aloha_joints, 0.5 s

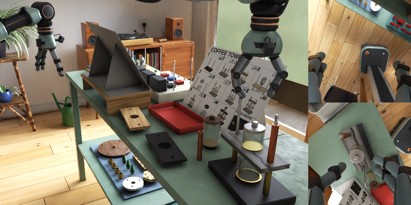R joints 1 65 76 65 -85 -138, 404 -624 280, 0 0 -100, -58 81 0, 52, tips 0 -35 145, 12 34 147, -12 34 147. L joints -4 0 110 0 -106 90, 390 238 194, 0 0 -100, 0 -100 0, 126, tips 0 75 145, 12 -74 147, -12 -74 147. Torso joints 941. Base. Camera -308 -890 525, 72 59 -36, 63 -77 0
[-0.071, 0.007, 1.928, 0.007, -1.857, 1.573, 1.00, 0.000, 0.075, 0.145, 0.012, -0.074, 0.147, -0.012, -0.074, 0.147, 0.018, 1.134, 1.329, 1.142, -1.487, -2.414, 0.41, 0.000, -0.035, 0.145, 0.012, 0.034, 0.147, -0.012, 0.034, 0.147, 0.941, 0.000, 0.000, 0.000]

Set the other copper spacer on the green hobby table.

[-0.071, 0.009, 1.927, 0.008, -1.857, 1.574, 1.00, 0.000, 0.075, 0.145, 0.012, -0.074, 0.147, -0.012, -0.074, 0.147, 0.102, 1.083, 1.038, 1.092, -1.423, -2.562, 0.41, 0.000, -0.035, 0.145, 0.012, 0.034, 0.147, -0.012, 0.034, 0.147, 0.941, 0.000, 0.000, 0.000]
